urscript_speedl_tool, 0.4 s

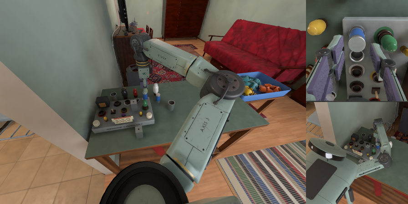R -50 380 493, 1 100 0, 18 0 -98, 41. Base. Camera 529, 0 71 70, 100 0 0

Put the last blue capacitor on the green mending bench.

speedl(in_tool([0.000, 0.000, 0.030, 0.00, 0.00, 0.00]), a=5)
rq_move(168)
set_base([0.000, 0.000, 0.000])
